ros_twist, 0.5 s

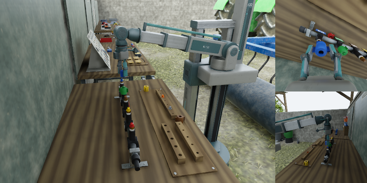R 152 -694 195, 0 1 -100, 91 41 1, 49. Camera 1237 -783 568, -90 15 -41, 16 99 -1

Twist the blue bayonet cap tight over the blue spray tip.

twist: {linear: {x: -0.005, y: -0.007, z: -0.013}, angular: {x: 0.00, y: 0.00, z: 0.00}}
gripper: {position: 0.039}
